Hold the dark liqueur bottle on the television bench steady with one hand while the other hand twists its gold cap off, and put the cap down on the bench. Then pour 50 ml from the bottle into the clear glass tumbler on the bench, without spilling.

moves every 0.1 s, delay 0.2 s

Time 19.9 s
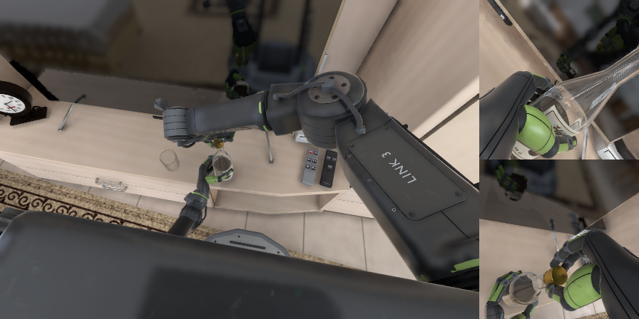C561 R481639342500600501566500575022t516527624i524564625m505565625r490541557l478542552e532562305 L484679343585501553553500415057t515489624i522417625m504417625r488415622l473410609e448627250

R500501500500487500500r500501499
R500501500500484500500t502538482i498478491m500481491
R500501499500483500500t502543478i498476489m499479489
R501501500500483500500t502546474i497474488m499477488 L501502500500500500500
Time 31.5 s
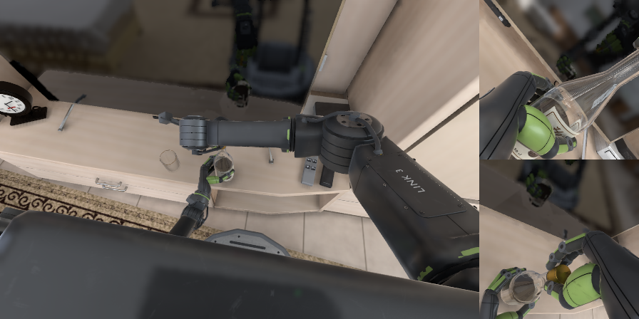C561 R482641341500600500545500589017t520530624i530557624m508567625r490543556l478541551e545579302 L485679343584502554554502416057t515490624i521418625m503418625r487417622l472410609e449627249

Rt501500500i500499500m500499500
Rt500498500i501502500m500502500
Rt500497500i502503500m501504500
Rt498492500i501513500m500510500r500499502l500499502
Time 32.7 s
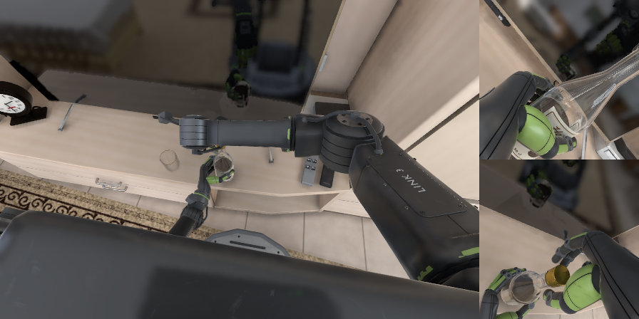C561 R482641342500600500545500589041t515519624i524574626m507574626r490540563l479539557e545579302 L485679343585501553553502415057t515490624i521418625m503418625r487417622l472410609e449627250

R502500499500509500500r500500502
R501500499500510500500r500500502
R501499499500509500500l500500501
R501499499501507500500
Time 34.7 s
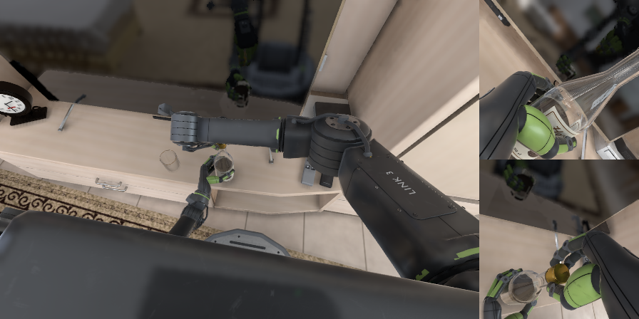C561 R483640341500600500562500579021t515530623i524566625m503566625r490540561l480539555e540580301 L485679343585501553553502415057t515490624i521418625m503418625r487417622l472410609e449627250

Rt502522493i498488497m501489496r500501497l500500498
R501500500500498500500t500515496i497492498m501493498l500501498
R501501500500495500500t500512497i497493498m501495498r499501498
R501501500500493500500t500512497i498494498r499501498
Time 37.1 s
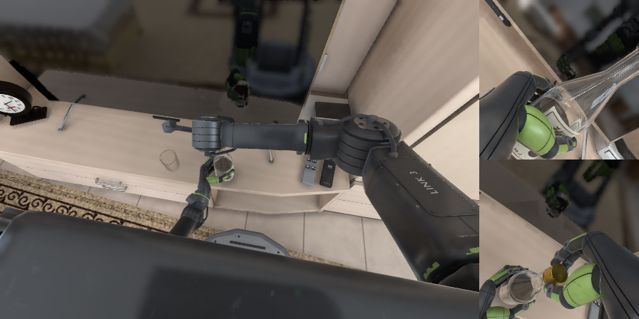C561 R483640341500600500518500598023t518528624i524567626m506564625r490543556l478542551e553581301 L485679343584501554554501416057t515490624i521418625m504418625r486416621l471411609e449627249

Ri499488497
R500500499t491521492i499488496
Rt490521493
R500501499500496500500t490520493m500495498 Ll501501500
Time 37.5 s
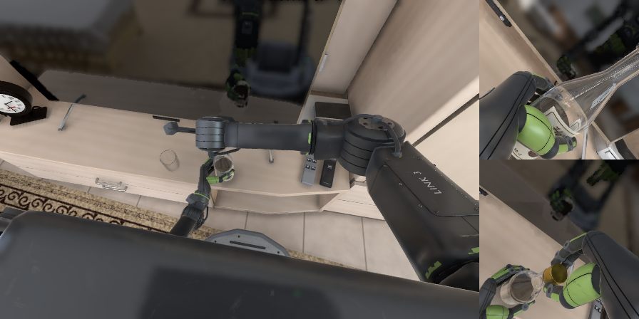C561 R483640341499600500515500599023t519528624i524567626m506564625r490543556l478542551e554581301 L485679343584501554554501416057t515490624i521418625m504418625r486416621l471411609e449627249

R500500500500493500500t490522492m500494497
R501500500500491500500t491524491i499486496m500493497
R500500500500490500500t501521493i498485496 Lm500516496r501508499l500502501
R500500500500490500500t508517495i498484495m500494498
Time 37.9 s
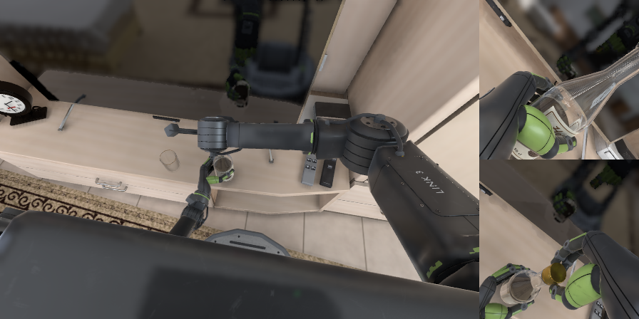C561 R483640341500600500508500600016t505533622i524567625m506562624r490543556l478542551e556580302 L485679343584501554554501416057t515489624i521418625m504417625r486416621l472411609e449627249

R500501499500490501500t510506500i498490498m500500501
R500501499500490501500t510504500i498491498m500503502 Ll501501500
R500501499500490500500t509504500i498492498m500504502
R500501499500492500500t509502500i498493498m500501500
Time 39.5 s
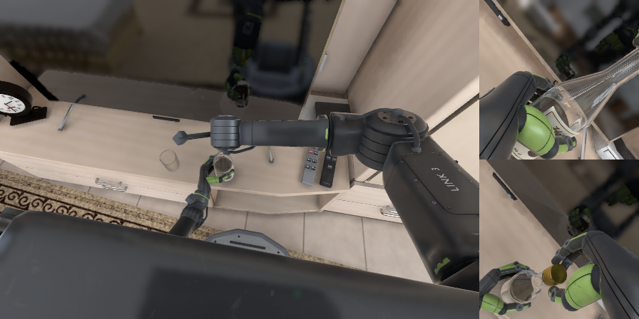C561 R483640341499600500486500599041t511519624i523577625m506573625r490542558l478541553e561578302 L485679343585501553553501415057t515489624i521418625m504418625r487416621l472413609e449627250

Rt502499500r500498504l500500503
Rl500500502
Ri500499500m500501500r500498503
R500501500r500500502l501500501 Ll499503501
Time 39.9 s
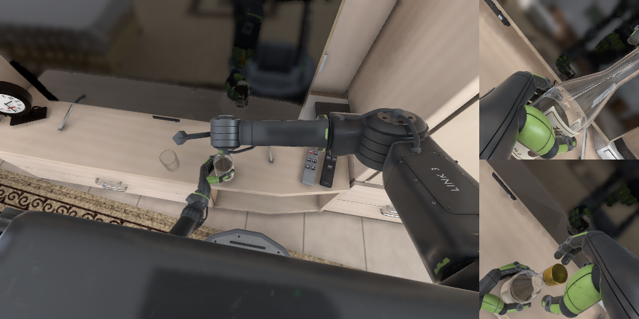C561 R483640341499600500486500599057t515511624i523583625m506582625r490540563l478540557e561578302 L485679343585501553553501415057t515489624i521418625m504418625r487416621l472413609e449627249

Rr500501502l501499502
R500501500500500501500
R501500500500500503500
R502499499499500505500
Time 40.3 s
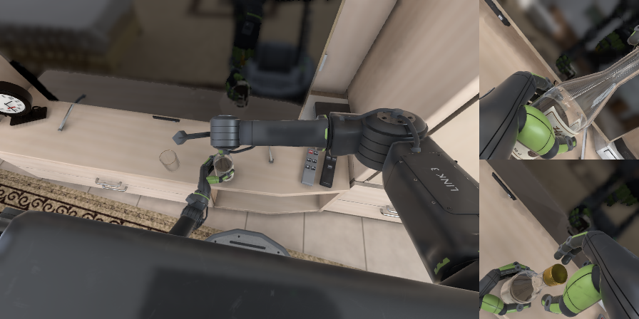C561 R483640341499600500486500599056t515511624i523582625m506582625r490540566l479539559e561578302 L485679343585501553553501415057t515489624i521418625m504418625r487416621l472413609e449627249

R502499499499500507500
R502499499499500509500
R503498500499500511500
R503498500498500513500
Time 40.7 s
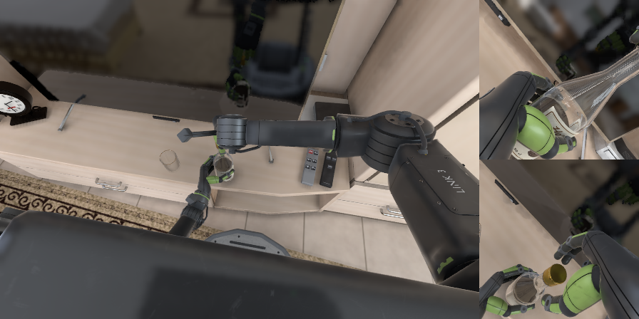C561 R483639341489599498486500599056t515511624i523582625m506582625r490540566l479539560e566579301 L485679343585501553553501415057t515489624i521418625m504418625r487416621l472413609e449627249

R503499499498500515500
R505499500498500517500
R505499500498500517500
R506500501497500517500
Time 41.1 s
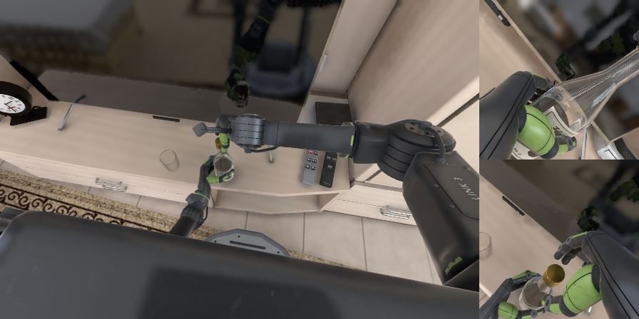C561 R484638341468595495486500599056t515511624i523582625m506582625r490540566l479539560e576582297 L485679343585501553553501415057t515489624i521418625m504418625r487416621l472413609e449627249

R505500500497500517500
R506500501498500517500
R505501500498500518500
R506502500498500518500
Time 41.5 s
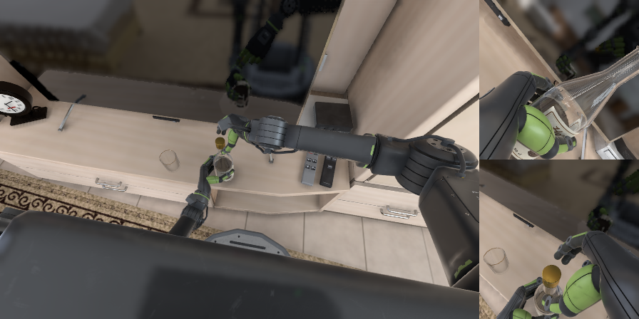C561 R485637341446584492486500599056t515511624i523582625m506582625r490540566l479539560e584587291 L485679343585501553553501415057t515489624i521418625m504418625r487416621l472413609e449627249

R506502500498500517500
R505503500497500517500
R504504500497500517500
R505505501498500517500
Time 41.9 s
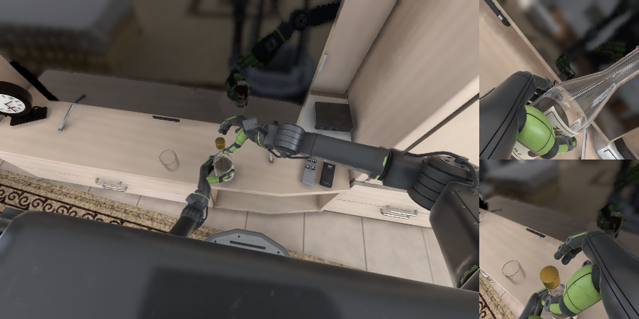C561 R486637341426567489486501599056t515511624i523582625m506582625r490540566l479539560e590590285 L485679343585501553553502415057t515489624i521418625m504418625r487416621l472413609e448627250

R505506501498500517500
R504506500497500517500
R503506500497501517500
R503506500498501517500
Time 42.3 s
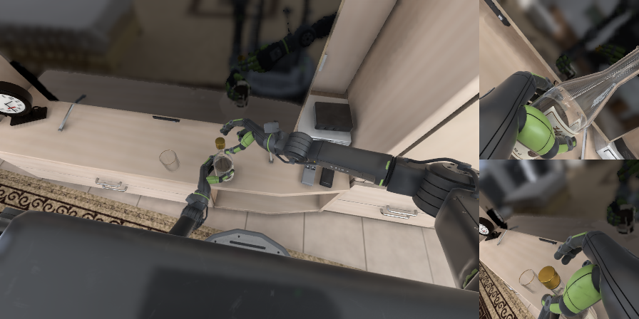C561 R488638342412546487485501599056t515511624i523582625m506582625r490540566l479539560e591591284 L485679343585501553553502415057t515489624i521418625m504418625r487416621l472413609e448627250

R503506500498501517500
R502506499498502517500
R500506498498504515500
R500505497499506513500
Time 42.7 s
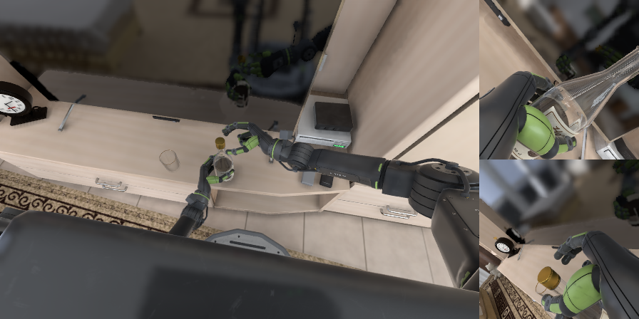C561 R489639342403522487487501599056t515511624i523582625m506582625r490540566l479539560e588594283 L485679343585501553553501415057t515489624i521418625m504418625r487416621l472413609e448627250

R499504497500508512500
R498504496500510510500
R498504496500512507500
R498503495500513505500
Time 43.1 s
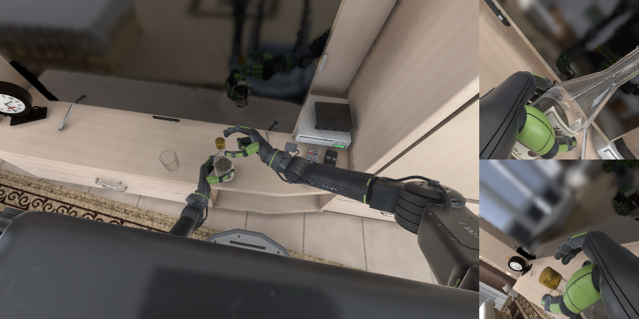C561 R488640341400505498498500600056t515511624i523582625m506582625r490540566l479539560e585603276 L485679343585501553553501415057t515489624i521418625m504418625r487416621l472413609e448627250

R497502495500515503500
R496501496500516501500
R496501496500516501500 Ll500502500
R496501496500516501500
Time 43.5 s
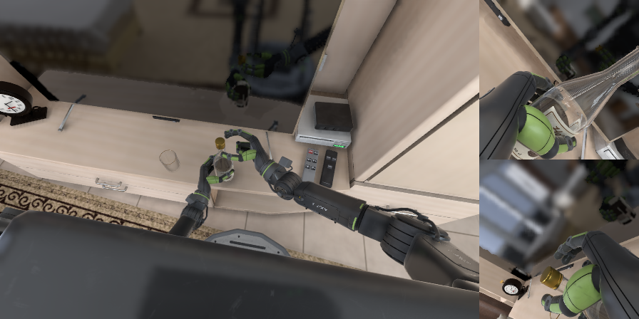C561 R487641340402500519519501598056t515511624i523582625m506582625r490540566l479539560e580615261 L485679343585501553553502415057t515489624i521418625m504418625r487416621l472413609e448627250

R496502496500517500500
R496502497500517500500
R495501498500516500500
R495501499501516500500
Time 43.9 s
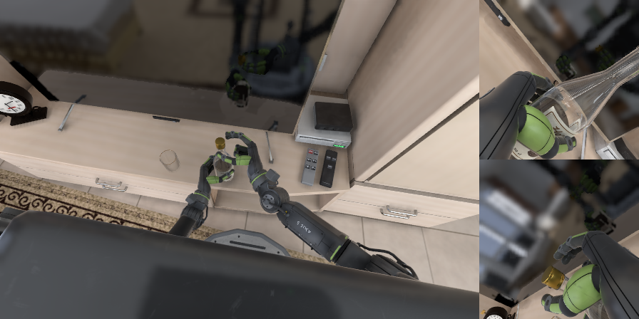C561 R486641339409499542542501591056t515511624i523582625m506582625r490540566l479539560e566625243 L485679343585501553553502415057t514489624i521418625m504417625r487416621l472413609e448627250

R495502499500516500500e463504479
R495502499500515500500e466501484
R496502500500513500500e471500489
R496502501500511500500e478499494
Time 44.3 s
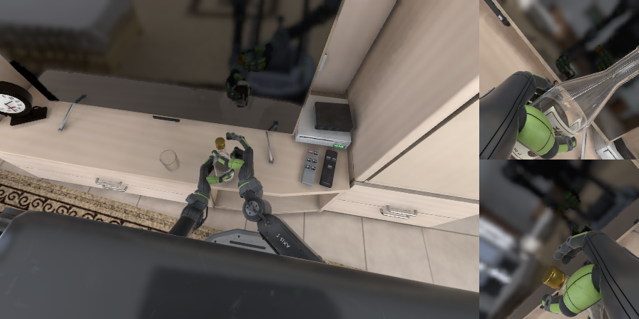C561 R484641340421500562562501579056t515511624i523582625m506582625r490540566l479539560e550627234 L485679343585501553553502415057t514489624i521418625m504417625r487416621l472413609e449627250

R497502501500509500500e484499498
R497501500500507500500
R498501501500505500500e493499501
R499501501500503500500e499499503
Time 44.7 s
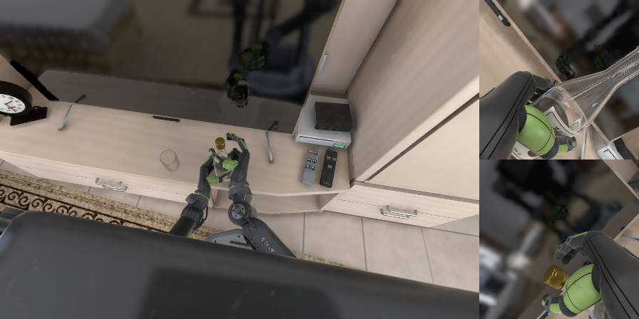C561 R483641340431500572572500569056t515511624i523582625m506582625r490540566l479539560e543626232 L485679343585501553553501415057t514489624i521418625m504417625r487416621l472413609e449627250

Re501500503
Lt504445480l499503501
hold
hold
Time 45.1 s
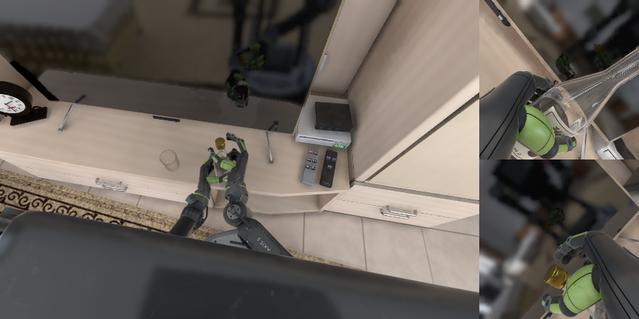C561 R483641340433500574574500567056t515511624i523582625m506582625r490540566l479539560e543626234 L485679343585501553553502415057t514489624i521418625m504417625r487416621l472413609e449627250

hold
hold
R501502501
hold
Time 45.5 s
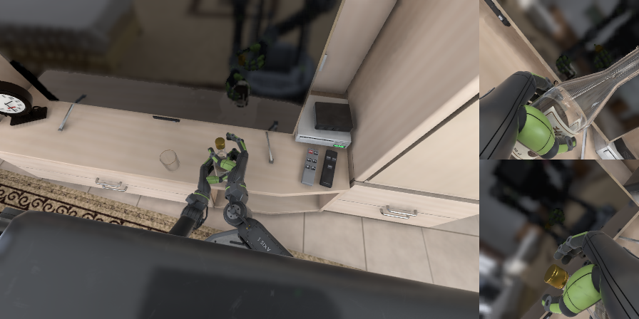C561 R483641340432500574574500568056t515511624i523582625m506582625r490540566l479539560e543626234 L485679343585501553553502415057t514489624i521418625m504417625r487416621l472413609e449627250

hold
R500502500
hold
Rt500505500i500495500m500495500
hold
Rt500505500i500495500m500495500
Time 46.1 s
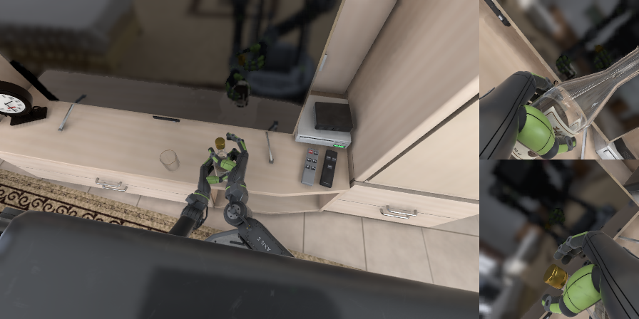C561 R483641341432500574574500568055t515512624i523581625m506581625r490540566l479539560e543626234 L485679343585501553553502415057t514489624i521418625m504417625r487416621l472413609e449627250

Rt500504500i500495500m500495500
Rt500504500i500495500m500496500
Rt500504500i500495500m500495500
Rt500504500i500495500m500496500
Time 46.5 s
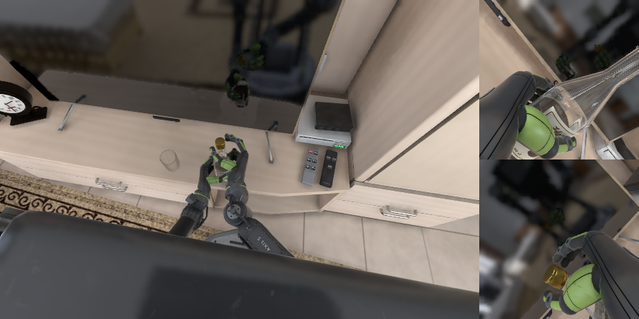C561 R483641341432500574574500568042t515518624i523574625m506574625r490540566l479539560e543626234 L485679343585501553553502415057t514489624i521418625m504417625r487416621l472413609e449627250

Rt500503500i500495500m500496500
Rt500504500i500495500m500496500
Rt500504500i500495500m500496500
Rt500504500i500495500m500496500
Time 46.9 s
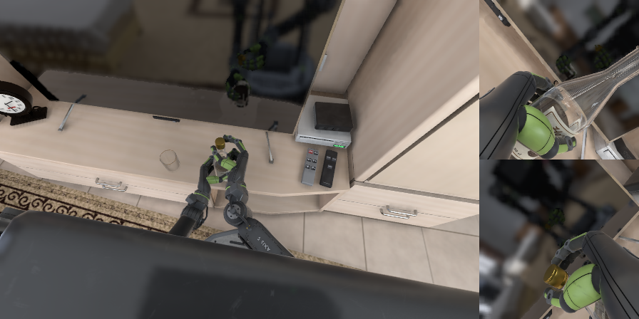C561 R483641341432500574574500568032t515522624i523568626m506569625r490540566l479539560e543626234 L485679343585501553553502415057t514489624i521418625m504417625r487416621l472413609e449627250

Rt500501500i500499500m500496500
Ri500498499m500499500 Lt505445480i500530493l501502500
Rt501521495i499489497m500492497r500500499l500500499
Rt504540484i497480493m499483492r500500497l500500497
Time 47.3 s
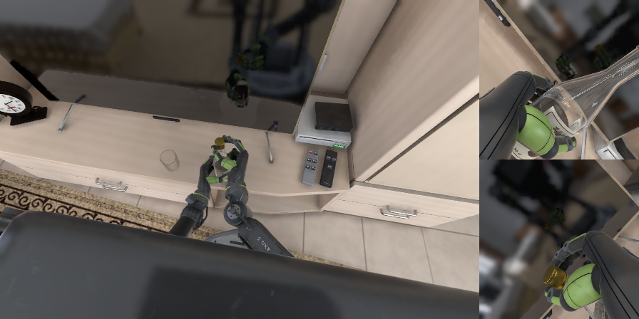C561 R483641341432500574574500568029t515523624i524566626m506567625r490540566l479539560e543626234 L485679343585501553553502415057t514489624i521418625m504417625r487416621l472413609e449627250

Rt506550473i496473489m499476488l501500497
Rr500500497 Ll499503501
Ri498471488m497475488r500500497l501501498
Rt507548473l500500498
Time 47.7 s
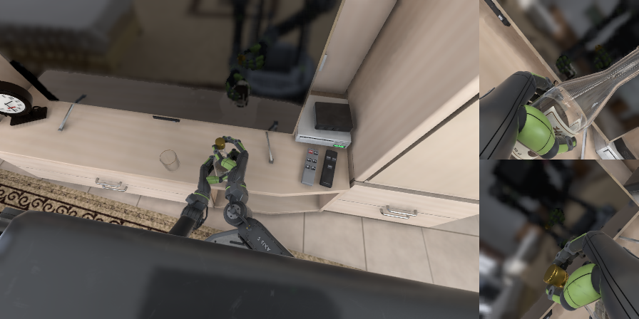C561 R483641341432500574574500568024t515527624i520565625m509566625r490540563l479539557e543626234 L485679343585501553553502415057t515489624i522418625m504418625r487416621l472413609e449627250

Rr500500497l500500498
Ri493473489r500500497l500500498
hold
Rt506550472i492475489r499501498l500501498
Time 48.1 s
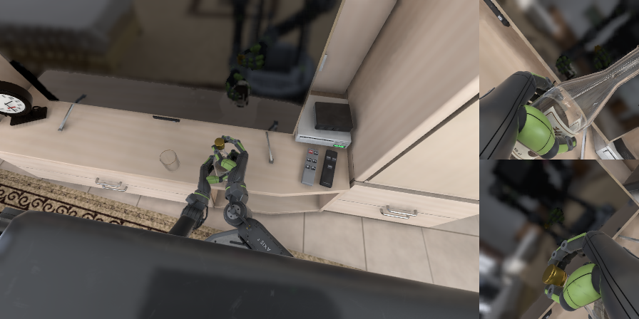C561 R483641340432500574574501568024t517525624i528564625m511565624r491540560l479540554e543626234 L485679343585501553553502415057t515489624i522418625m504418625r487416621l472413609e449627250

R501499501
hold
Ri488481491m494473486r500501498l500501499
Rt509541479i490487494m495474487l500501498
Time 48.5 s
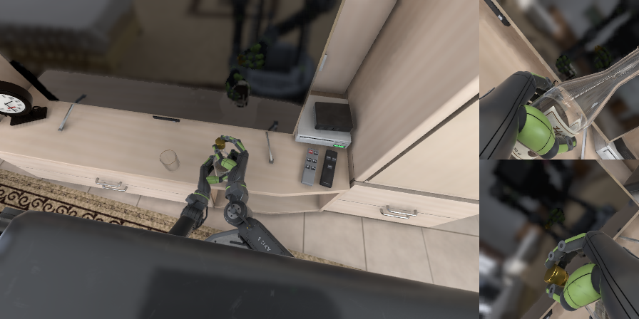C561 R483641341432500574574500568019t514529623i531557624m510567625r490541558l479541552e543626234 L485679343585501553553502415057t515489624i522418625m504418625r487416621l472413609e449627250

Rt510536483i492491496
Rt512539479i494487494m497470483r500502499
R502507499498498501500t512543475i495484493m501468482
R502508500498495501500t512546473i495481492m500465481e513501503
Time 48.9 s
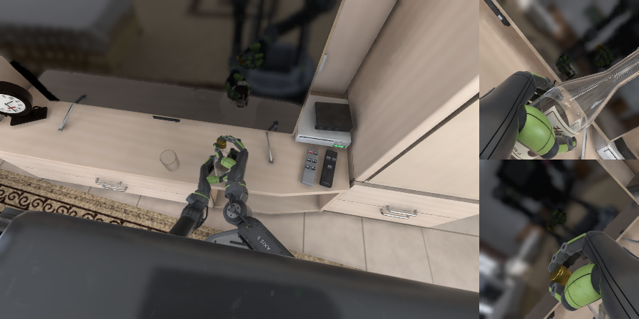C561 R483639341432499574574499568017t513531623i525556623m504569626r490542556l478542550e543626234 L485679343585502553553502415057t515489624i522418625m504418625r487416621l472413609e449627250

R503507500499492500500e521501507
R503508500498490500500t512547473e523501508
R503511500497490500500e522500507
R503512499497490500500t515549471i499483492
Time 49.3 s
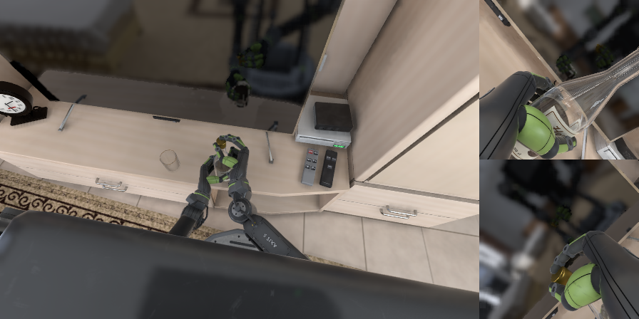C561 R483638341425498567567499574016t512530623i521555623m506567626r490543556l478542550e550627238 L485679343585502553553502415057t515489624i522418625m504418625r487416621l472413609e449627250

R503512499497490500500
R503512500497489499500
R503512499497491499500t515550470i499485493m498468481
hold
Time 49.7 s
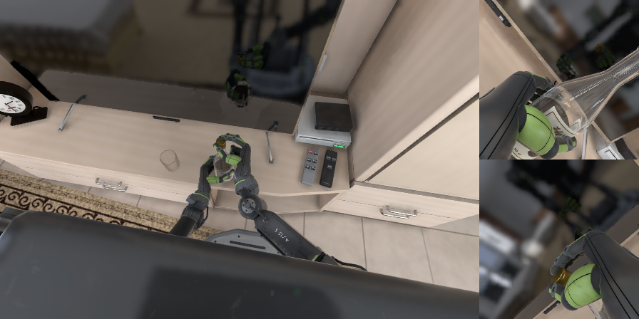C561 R483638342417498556556498583016t512529624i520553623m507566626r490543556l478542550e558626242 L485679343584502554554501416057t515489624i522418625m504418625r487416621l472413609e449627250

Ri500487494
hold
hold
Rt506525490i498495498m499482492
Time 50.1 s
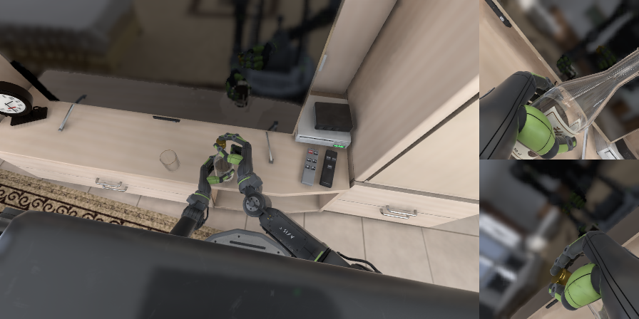C561 R483639341416498554554498584012t514532623i523552622m506566626r490543556l478542550e559626243 L485679343584501554554502416057t514490624i522418625m504418625r487416621l472413609e449627250

Rt496495501i498500500m499499499
Rt497493500i498503500m499501499
Rt498492500i499505500m500503499
R503511499t500487500i500514502m500508499r500499502l500499501
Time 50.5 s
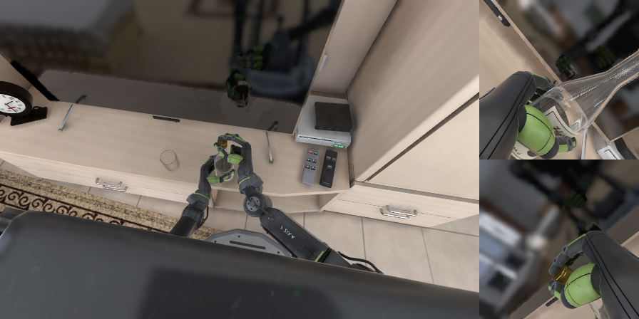C561 R483638341415498553553499585016t513530623i522553623m506568626r490543556l478542550e560626243 L485679343585502553553502415057t514489624i522418625m504418625r487416621l472413609e449627250

Rt501480500i501529502m501521498r500496503l500499503
Rt502479501i501539501m501527497r500499505l501498506
Rt502486501i500542498m501524497r500499504l501499504
Ri497532496m500505500r500500507
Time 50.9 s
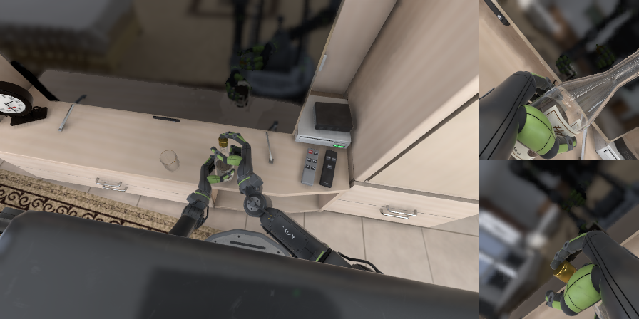C561 R483639341415499553553499585057t513510624i525577625m506589625r490540559l478540553e560626243 L485679344585502553553501415057t515489624i521418625m503418625r487417621l472413609e449627250

Ri499502500m500493501r500499505l500500502
Rt501500500i500488503r500500504
Ri501485503
Rl500500502
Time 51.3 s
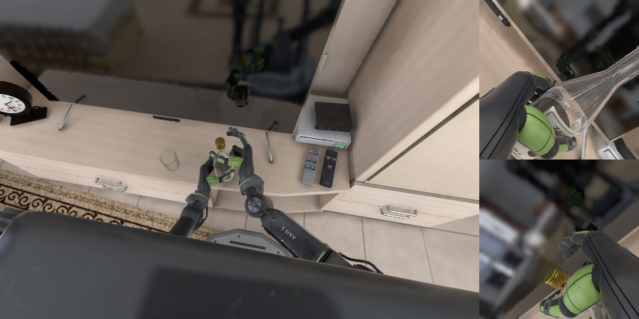C561 R484641341415500553553500585076t515504624i523597624m506591625r490540565l478539557e560626242 L485679343585501553553502415057t515489624i522418625m504418625r487416621l472413609e449627250

hold
R501501499m500499500
R502502498500501500500l501500501
R505502495500503500500
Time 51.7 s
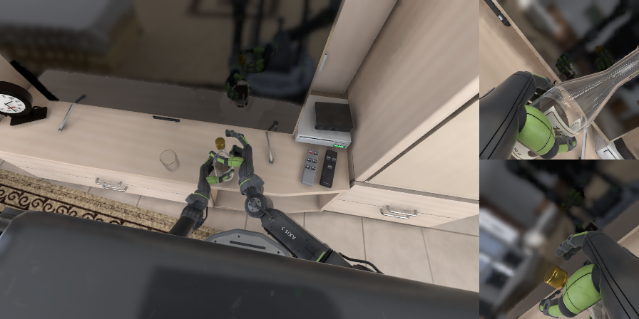C561 R484641341415500553553500585071t515504624i523589625m506590625r490540566l478539559e560626242 L485679343585501553553502415057t515489624i522418625m504418625r487416621l472413609e449627250

R507501493500505500500
R508501491500506500500 Lt506445480i499530493m501516497r501508499l501502500
R508501491500506500500
R509501491500506500500
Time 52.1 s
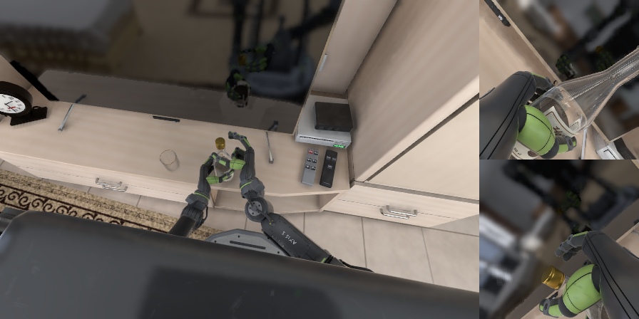C561 R486641338418500558558500582070t515504624i523589625m506589625r490540566l479539559e559626237 L485679343585501553553502415057t515489624i522418625m504418625r487416621l472413609e449627250

R509502491500506500500
R508502492500506500500
R505502495500504501500
R503501497500502501500
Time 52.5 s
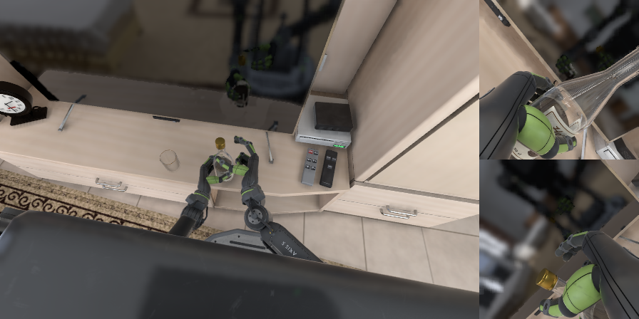C561 R490641335424500565565500576070t515504624i523589625m506589625r490540566l479539559e558627231 L485679343585501553553502415057t515489624i521418625m504417625r487416621l472413609e449627250

hold
hold
R500502500
hold
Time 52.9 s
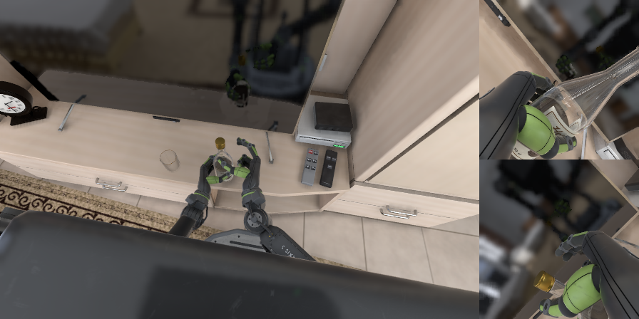C561 R491641334425500566566501575070t515504624i523589625m506589625r490540566l479539559e558627230 L485679343585501553553502415057t515489624i521418625m504417625r487416621l472413609e449627250

Ri500501500m500499500
Rt500496501i498505501m499488498
Rt500490500i495511500m498469483
Rt500486499i493513499m499458461
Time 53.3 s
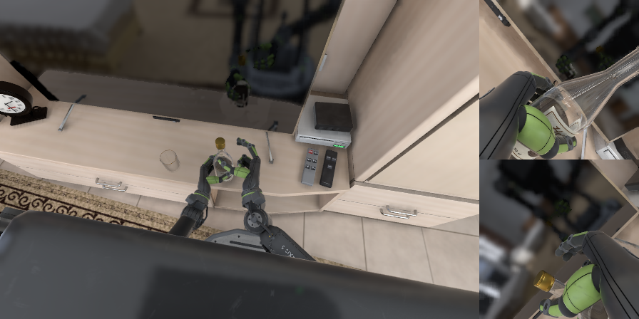C561 R491641334425500566566501575071t515503625i523591626m506586625r490540566l479539559e558627230 L485679343585501553553502415057t515489624i521418625m504417625r487416621l472413609e449627250

Rt500488498i494510498m501469456
Rm501486469
Rm501497487
Rm500499495
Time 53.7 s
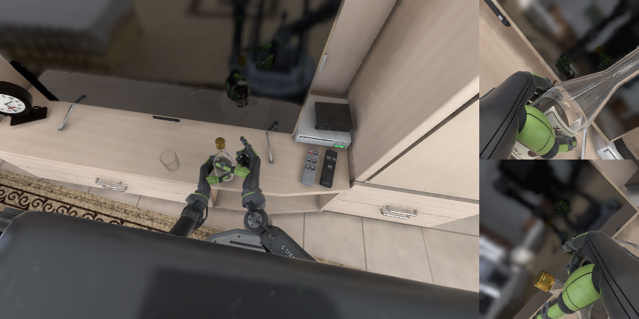C561 R491641334425500566566501575071t515489623i516605624m506544579r490540566l479539559e558627230 L485679343585501553553502415057t515489624i521418625m504417625r487416621l472413609e449627250

Ll499503501
Rt500511501i500489501m500500499
R499501501500501500500
R497501502500502500500t500514501i500487501
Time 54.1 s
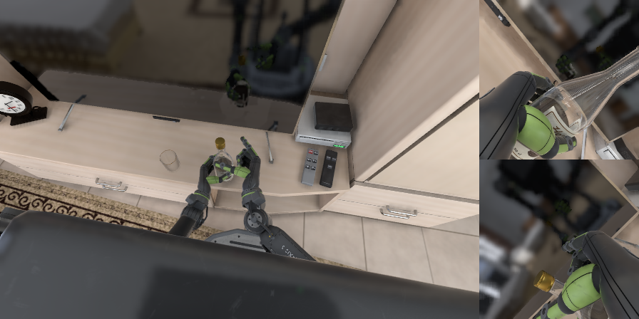C561 R491641334425500566566501575068t515490624i515603625m506543574r490540566l479539559e558627230 L485679343585501553553502415057t515489624i521418625m504417625r487416621l472413609e449627250

R495502504500503500500t500512500i500487500
R494502505500503500500t500512500i500486500 Ll501502500
R494501505500503500500t500502500i500499500
R494501505500503500500t501515499i501487499m500500498r500500499l500500499
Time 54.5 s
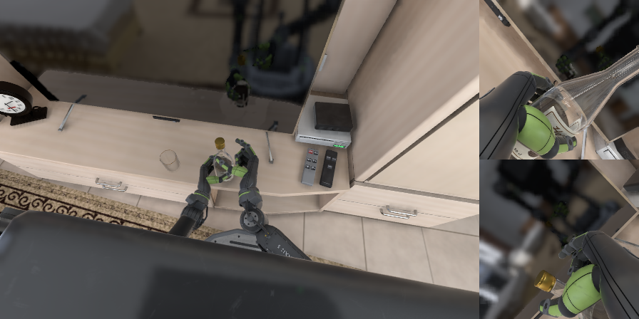C561 R489641335428500569569501572041t515507624i515584625m506543575r490540566l479539559e554627231 L485679343585501553553502415057t515489624i521418625m504417625r487416621l472413609e449627250

R493501506500504500500t500504500i500497500m500501500r499500500l500500501
R493501506500504500500m500500501
R493501506500504500500t499498500m500500501r500500501l500500501e490499507
R494502506500503500500i499501500e493499509
